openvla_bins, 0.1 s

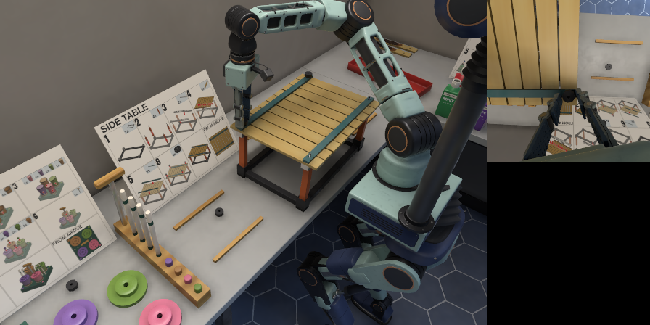R -2 -133 1115, 0 74 68, -40 62 -67, 34. Base. Camera 880, 0 -74 -67

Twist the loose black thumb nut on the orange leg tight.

128 128 128 128 128 128 0 128 128 128
